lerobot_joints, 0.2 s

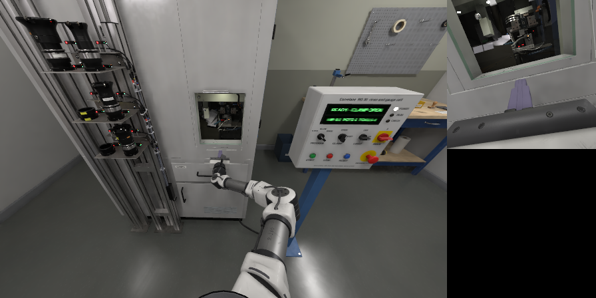R joints 36 80 -114 79 -32 -55 -53, 1016 19 73, 100 -2 8, -2 -100 -2, 0. Torso joints 680. Base. Head 0 34. Camera 260 0 619, 82 0 -57, 0 -100 0
{"j1.pos": 36.5, "j2.pos": 80.2, "j3.pos": -114.2, "j4.pos": 79.0, "j5.pos": -32.2, "j6.pos": -54.8, "j7.pos": -53.2, "grip.pos": 0, "t1.pos": 680.2, "forward.pos": 0.0, "left.pos": 0.0, "turn_left.pos": 0.0, "pan.pos": 0.0, "tilt.pos": 34.5}

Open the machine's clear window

{"j1.pos": 36.1, "j2.pos": 79.1, "j3.pos": -114.3, "j4.pos": 77.7, "j5.pos": -34.7, "j6.pos": -55.4, "j7.pos": -51.7, "grip.pos": 0, "t1.pos": 680.7, "forward.pos": 0.0, "left.pos": 0.1, "turn_left.pos": 0.0, "pan.pos": 0.0, "tilt.pos": 34.4}
